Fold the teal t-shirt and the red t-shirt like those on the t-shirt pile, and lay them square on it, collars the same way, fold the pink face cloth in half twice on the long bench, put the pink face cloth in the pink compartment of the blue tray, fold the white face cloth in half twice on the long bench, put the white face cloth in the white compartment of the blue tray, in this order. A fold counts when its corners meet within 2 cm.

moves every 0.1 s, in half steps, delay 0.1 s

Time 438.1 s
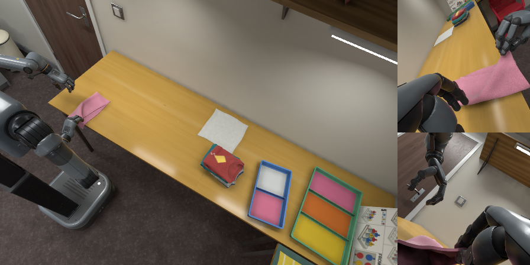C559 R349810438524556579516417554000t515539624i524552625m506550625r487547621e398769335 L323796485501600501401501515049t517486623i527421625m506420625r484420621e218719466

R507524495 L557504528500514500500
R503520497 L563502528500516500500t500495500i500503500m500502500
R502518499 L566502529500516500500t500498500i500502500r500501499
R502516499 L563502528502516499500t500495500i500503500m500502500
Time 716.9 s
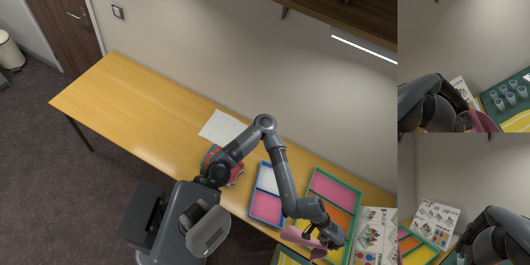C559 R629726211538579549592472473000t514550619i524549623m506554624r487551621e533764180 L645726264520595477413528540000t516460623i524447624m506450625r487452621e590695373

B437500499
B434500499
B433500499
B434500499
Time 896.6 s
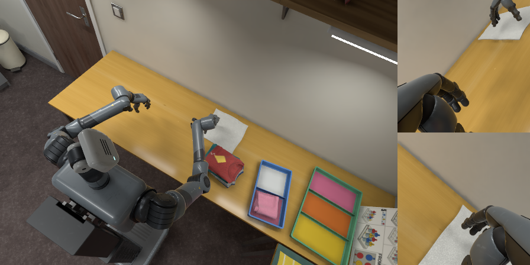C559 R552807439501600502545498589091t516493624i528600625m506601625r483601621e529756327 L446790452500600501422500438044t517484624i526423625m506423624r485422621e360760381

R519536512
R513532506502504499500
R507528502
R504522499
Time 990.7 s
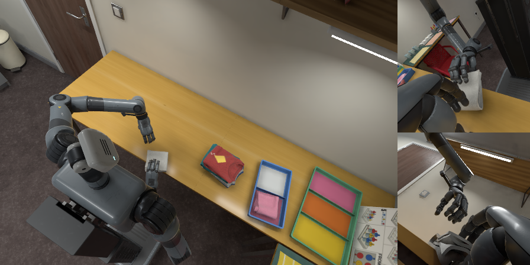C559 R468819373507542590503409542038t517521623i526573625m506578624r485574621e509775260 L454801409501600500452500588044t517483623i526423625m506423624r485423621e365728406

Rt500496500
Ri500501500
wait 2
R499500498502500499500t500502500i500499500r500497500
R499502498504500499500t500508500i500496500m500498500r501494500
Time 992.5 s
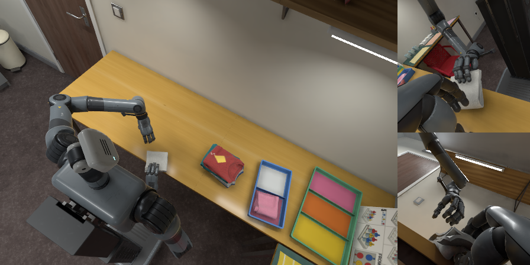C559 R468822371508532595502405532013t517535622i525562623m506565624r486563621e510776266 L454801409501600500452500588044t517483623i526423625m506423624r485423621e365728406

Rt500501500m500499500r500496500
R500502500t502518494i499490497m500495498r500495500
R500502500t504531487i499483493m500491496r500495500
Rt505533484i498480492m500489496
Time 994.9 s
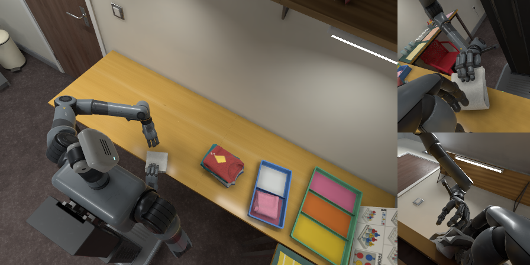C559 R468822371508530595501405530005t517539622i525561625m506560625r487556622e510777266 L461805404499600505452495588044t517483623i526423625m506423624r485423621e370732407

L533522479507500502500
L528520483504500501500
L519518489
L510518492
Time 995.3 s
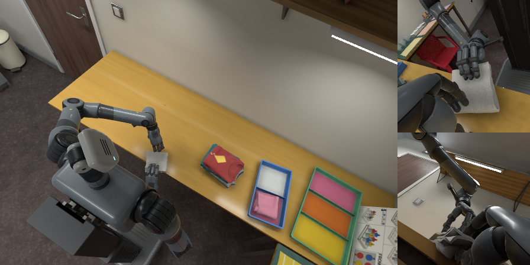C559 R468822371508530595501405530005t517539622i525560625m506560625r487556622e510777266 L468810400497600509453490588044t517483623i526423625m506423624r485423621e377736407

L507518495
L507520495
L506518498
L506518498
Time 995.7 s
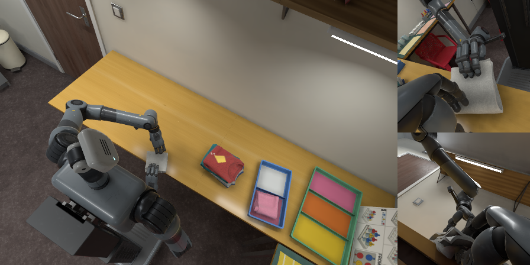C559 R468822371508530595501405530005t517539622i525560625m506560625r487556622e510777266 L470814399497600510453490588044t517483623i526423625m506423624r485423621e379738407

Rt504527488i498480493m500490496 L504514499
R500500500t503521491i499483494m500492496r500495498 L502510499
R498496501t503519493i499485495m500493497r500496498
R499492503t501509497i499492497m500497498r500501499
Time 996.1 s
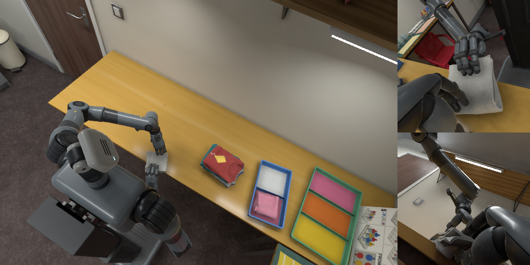C559 R468822371508531595501405531005t517538622i525560625m506560625r487556622e510777266 L471817399497600510453490588044t517483623i526423625m506423624r485423621e380740406

R501490502t500497500i500500499m500502499r499507500
R501488504t500487501i501509500m500509500r499514500
R501488504t500492501i500503499m500503500r499507500
R501490502t500488500i501507499m500507500r499508500
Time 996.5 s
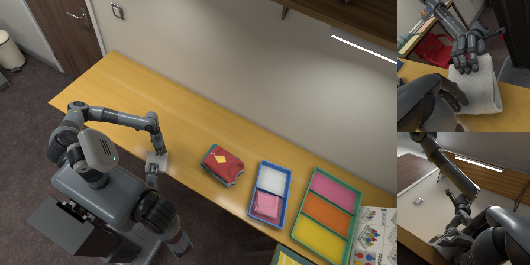C559 R468820371508531595502405531014t517533623i525563625m506564624r486562621e511776266 L471817399497600509453490588044t517483623i526423625m506423624r485423621e380740406

R500496500i500502500m500502500r500503500
R499496498t500490500i501508500m500507500r499507500
R499498496t500497500i500503500m500503500r500503500
R497498492t500498500i500505500m500505500r500505500
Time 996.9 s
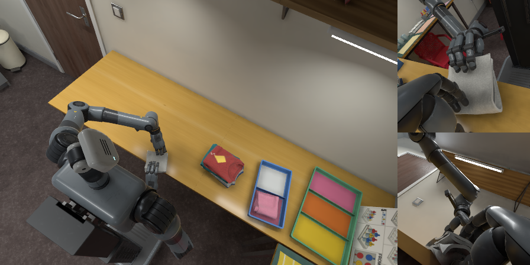C559 R468819371508531595502405531032t517522623i526570625m506570625r485570621e511776265 L471817399497600509453490588044t517483623i526423625m506423624r485423621e380740406

R497498491t500499500
R496500489
R496500489m500501500
R498498488
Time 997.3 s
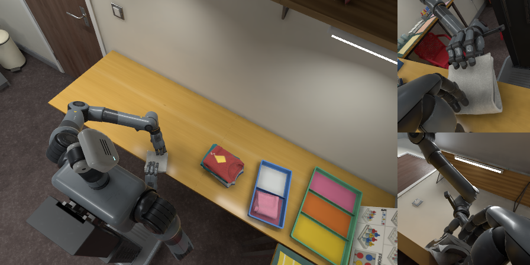C559 R467818370508531595502405531039t517519623i526574625m506574625r485575621e511775264 L471817399497600509453490588044t517483623i526423625m506423624r485423621e380740406

R498498490
R497498491
R495498493
R492498496
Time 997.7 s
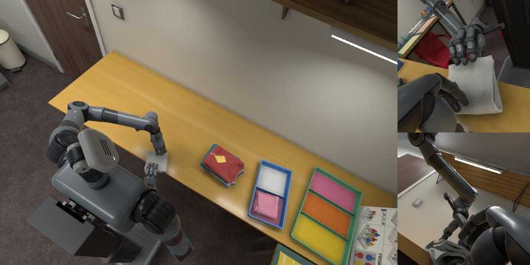C559 R466818367508531595502405531039t517519623i526574625m506575625r485575621e511775262 L471817399497600509453490588044t517483623i526423625m506423624r485423621e380740406

R490500497
R489500500
R488502502
R488502502
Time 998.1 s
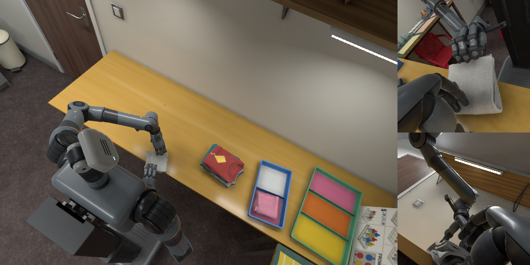C559 R465818367508531595502405531039t517519623i526574625m506575625r485575621e511775262 L471817399497600509453490588044t517483623i526423625m506423624r485423621e380740406

R490500502
R492502503
hold
hold
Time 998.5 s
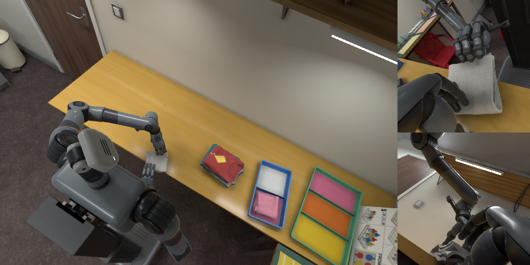C559 R462818367508531595502405531039t517519623i526574625m506575625r485575621e509776263 L471817399497600509453490588044t517483623i526423625m506423624r485423621e380740406

R500500500
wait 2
R502500499503500501500
R504500499506500500500
R504500499508500499500
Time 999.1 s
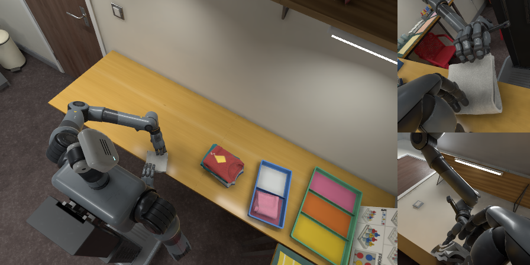C559 R462818367508530595502405530039t517519623i526574625m506575625r485575621e509776263 L471817399497600509453490588044t517483623i526423625m506423624r485423621e380740406

R506500498511500500500
R506502500513500500500e503506525
R507504502513500500500r500498500
R508504504510500498500t500501500i500499500m500499500r500499500
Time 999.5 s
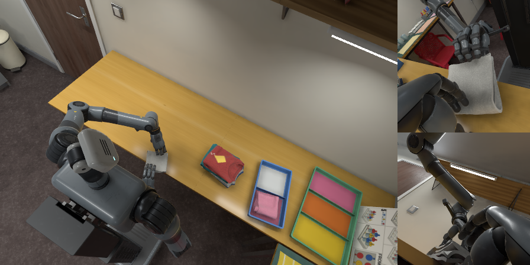C559 R464818367508522597502402521039t517519623i526574625m506575625r485575621e509777267 L471817398497600510453490588044t517483623i526423625m506423624r485423621e380740406

R506502504508500499500t500500501i500501500m500499500r500499500
R503502503t500504500i500498500r500495500
R504502505t500501500m500499500r500499500
R507502506t500505499i500497500m500498500r500496500
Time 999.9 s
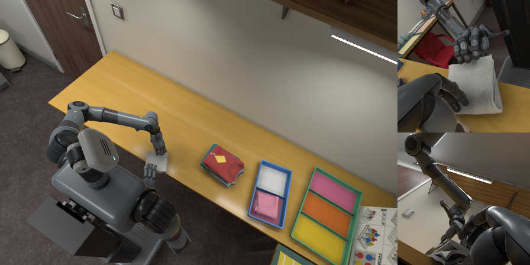C559 R465819368508517598501401517037t517521624i526574625m506574625r485571621e509778270 L471817399497600509453490588044t517483623i526423625m506423624r485423621e380740406

R507502508t500500499i500501500m500499500r500501500
R507502508t500499500i500500501r500501500
R507500506t500499500i500500501r500501500
R506500504t500500501i500499500r500501500
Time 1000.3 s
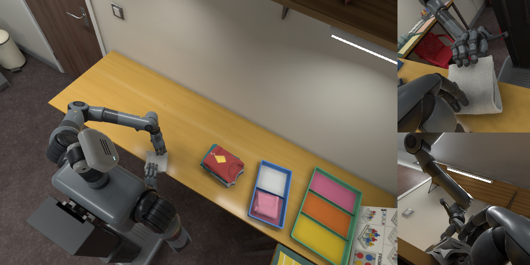C559 R466819369508517598501401517035t517521623i526573625m506573625r485572621e509778271 L471817399497600509453490588044t517483623i526423625m506423624r485423621e380740406

R503502501
hold
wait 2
R500502500t500501500i500499500m500498500r500499500
Rt500504500i500497500m500497500r500497500
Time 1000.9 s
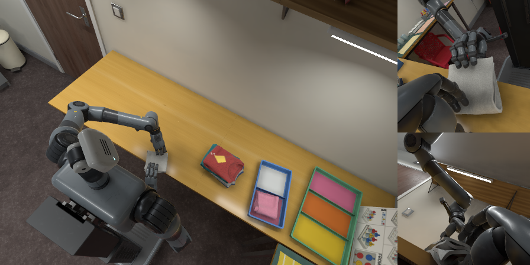C559 R467819370508517598501401517034t517522624i526572625m506573625r485572621e509778271 L471817399497600509453490588044t517483623i526423625m506423624r485423621e380740406

R501504502497500499500t500505499m500499500r501494500
R501508502t501515497i499492498m500497499r501494500
R500508500498500501500t500504500i500495500m500495500 Li500500499
R500506500498500501500t500501500i500496500r500497500
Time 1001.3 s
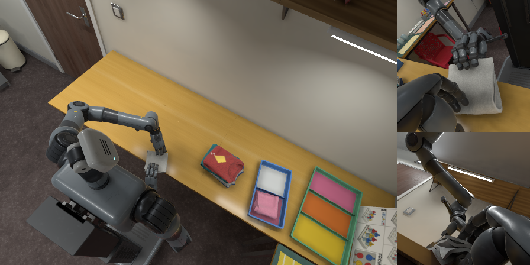C559 R467820370508518598501402518024t517528623i525568624m506570624r486567621e509778272 L471817399497600509453490588044t517483623i526423625m506423624r485423621e380740406

R500504500t500498501m500496500
R500504500498500501500t501507498i500496499r500496500
R500502500496500501500t502522493i499488496m500495498 Li500500501
R499502498496500499500t504533485i498481493m500491496r500497500
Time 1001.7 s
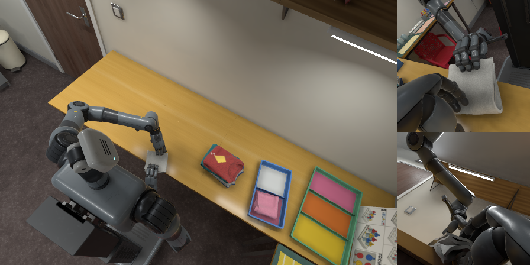C559 R467821370508519598501402519017t517531623i525564624m506565624r486563621e509778272 L471817399497600510453490588044t517483623i526423624m506423624r485423621e380740406

R497502499t504530485i499482493m500491496r500498500 Li500500501
R498502501498500501500m500492497r500497500
R500502500498500501500i498482493
Rt504527486i498481492m500492497r500497500
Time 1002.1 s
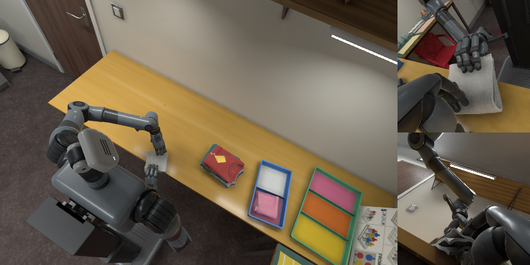C559 R467822370508521597501402521005t517540621i525561624m506562623r486561621e509778271 L471817398497600509453490588044t517483623i526423625m506423624r485423621e380740406

Rt504528486m500491497 L500498500
Ri498480492 L499494498
Rr500498499 L502486499
Rt504528485i498479492m500490497r500497499 L503480501e500486506
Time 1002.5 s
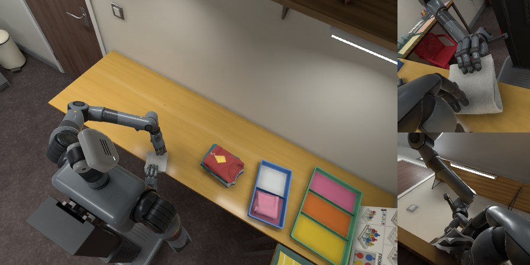C559 R467822370508522597501402522004t517541621i525561624m506561623r486559622e509778271 L471817398497600509453490588044t517483623i526423625m506423624r485423621e380740406

L501478502e501484508
L499476504
Rt505529485i498478491 L493476509
Rm500490496r500497499 L484476514497500499500
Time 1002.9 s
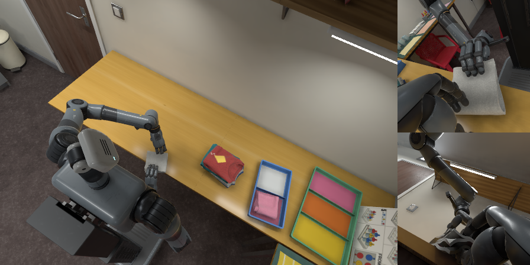C559 R467822370508522597501402522004t517540621i525561624m506560624r486558622e509778271 L471812399497599510453490588044t517483623i526423625m506423624r485423621e380737408

Rt505530484 L468472522493500498500
L457470527490500497500
L454470532490500497500
L457472533490500497500
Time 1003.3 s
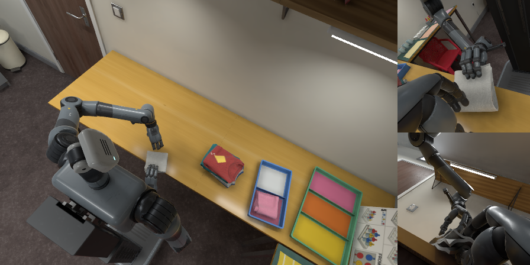C559 R467822370508522597501402522004t517540621i525561624m506560624r486558621e509778271 L465806403499600506453494588044t517483623i526423625m506423624r485423621e373733407

L465480528493500498500
L475488518496500499500
L486494507
hold
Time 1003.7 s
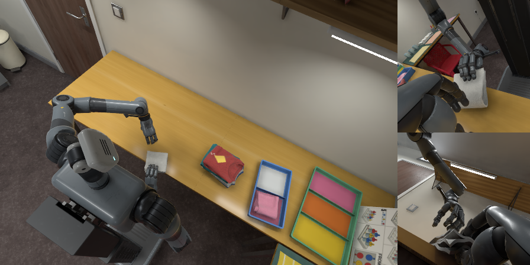C559 R467822370508522597501402522004t517540621i525561624m506560624r486558621e509778271 L457801408501600501452500588044t517483623i526423625m506423624r485423621e367730406

hold
hold
R500498500496500501500 L498498505
R501492502494500500500 L495494510497498499500
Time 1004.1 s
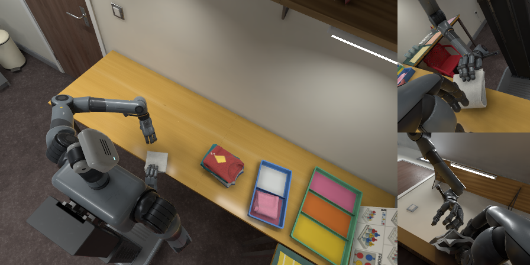C559 R467822370508522597501402522004t517540621i525561624m506560624r486558621e509778271 L457801408501600500453500588044t517483623i526423625m506423624r485423621e367730406

R501486502492500501500 L491488516497496499500
R501482504492500501500 L484484521497496499500t500501500i500499500m500499500r500499500
R501480504490500502500r500498500 L480480527497494499500
R501478504487500500500 L479476531497494499500r500499500
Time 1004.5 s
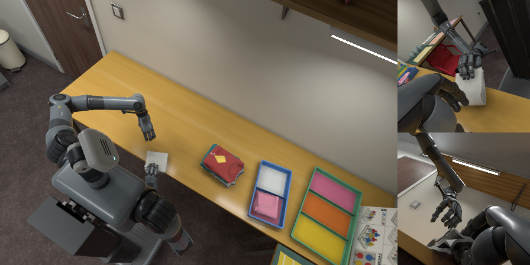C559 R467819371508528596502404528004t517540621i525561624m506560624r487556621e511777268 L454798412502600499450502587045t517484623i526423625m506423624r485422621e365728406

R499476504485500501500 L476472534497492499500t500501500m500499500
R498476505485500501500 L476470534497492499500i500499500r500499500
R499476509484500502500 L474470535497490499500t500501500
R500476511481500501500 L476470534497490497500t500502500i500498500m500499500r500499500e484476497
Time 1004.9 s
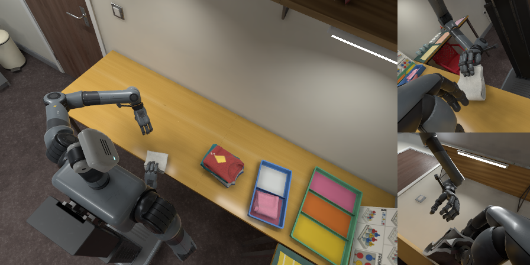C559 R467815372508539592503408539004t517540621i525560624m506560624r487556621e514774263 L449792419503600497445504584046t517485623i526422625m506422624r485422621e362725405

R500474513481500501500 L475472530497490497500i500499500r500499500
R500472513479500501500 L478472527497488497500i500499500m500499500r500499500
R501472515477500502500 L480474522495488498500r500499500
R502472516477500502500 L483474517495488498500t500501500i500499500m500499500r500499500
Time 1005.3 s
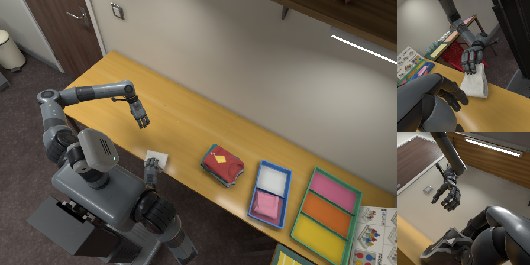C559 R467810374507553585504415552004t517540621i525560624m506559624r487555621e516772259 L444786426506600495438508578049t516486623i526421625m506421624r485421621e358720404

R502472518479500501500 L485476512495486498500r500499500
R501472521479500501500t505531484 L488478509497484497500t500501500i500499500m500499500r500499500
R502472523477500502500 L490478508496482495500m500499500r500499500
R501470525475500503500i498478491m500490496r500499500 L488478507493478494500t500501500i500499500m500498500r500499500
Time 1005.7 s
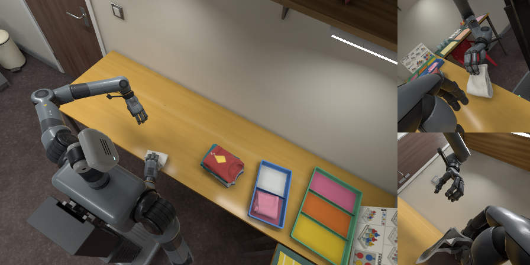C559 R467804378506566575504425566004t517540622i525560624m506559624r487555621e511771254 L442781428509599493431511571051t516487623i527420625m506420624r484420621e354717402

R501468525475500503500e390510474 L486480507493474492500i500499500m500499500r500499500
R503468526477502502500t505532483e384510487 L485480506492472490500t500502500i500498500m500499500r500498500
R507468525478502499500r500499500e428512512 L487480505492470490500r500499500
R505470526478500499500m500490496e489516534 L489480504494468489500m500499500r500499500
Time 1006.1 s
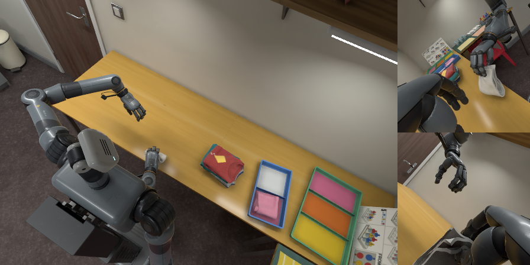C559 R468798383505578562506438578003t517539622i525560624m506559624r487555621e491774250 L439776429517598490419520555053t516488623i527418625m506418624r484418621e348713398

R503472525479500501500 L491482503494466489500r500499500
R503474525479500501500 L490484502493466488500t501501500i500499500m500498500
R498470524479500501500i498478491r500499499 L487484500495466487500m500499500r500499500
R494464525479500501500 L485482501497466486500t500501500i500499500m500499500r500499500
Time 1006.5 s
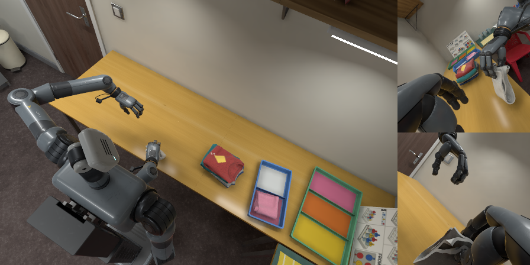C559 R469793389504587550506450586003t517539622i525559624m506559624r487555621e492777259 L437772430527596491410529532055t517489623i527417625m506417624r484417621e341706392

R496464525481500501500 L488482502497466486500t500501500i500499500r500499500
R500464523483500500500t505533482i498478490m500490496r500499500 L492484503498468488500t500501500i500499500m500499500r500499500
R504468522487500500500e515510563 L496486501498472488500t500501500
R508470521489500500500t505534482e530506559 L496486501498474490500
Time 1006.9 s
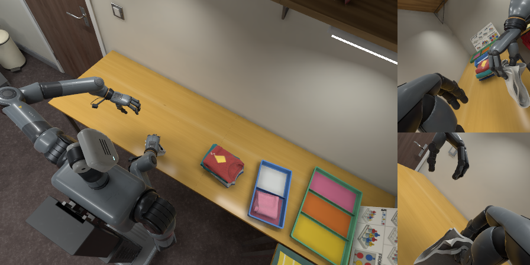C559 R468785393503592538507462592003t517539622i525559625m506558624r487554621e493781272 L435768431538593497408538509057t517490623i527416625m506416624r484416621e337696385

R510474516492500501500e531500550 L496490501499478492500t500501500i500499500m500499500r500499500
R511474513e529498538 L496494499500484494500
R512478510496500499500r500499500e529496532 L494496496501488496500
R514478510496500499500e527496533 L495496498501488496500
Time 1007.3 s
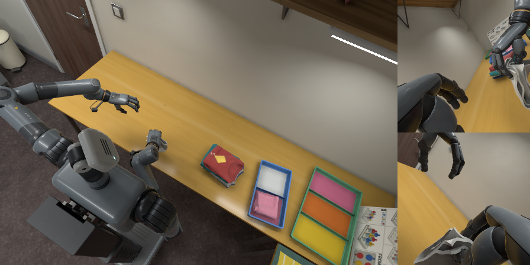C559 R470780397503594534507466594003t517539622i525559625m506558624r487554621e499781283 L435766432543590503410543495059t517491623i527416625m506415624r484415621e335692381

R528470511496500499500e524496530 L496494499500488494500
R545462511496500499500e520496531 L496494499500486494500
R555456510496500499500e521494528 L497494499501488496500
R560458508496500499500i498478490 L499496498501492497500
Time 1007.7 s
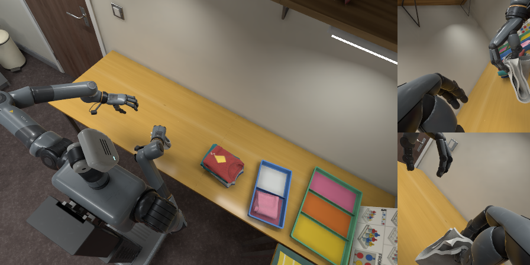C559 R477773399503595531506469595003t517539622i525559625m506558624r487553621e504780290 L434765432546589507413547486059t517491623i527416625m506415624r484415621e332693377

R566454506496502501500 L500496500
R569454502496502501500
R563456503496500499500
R557460505
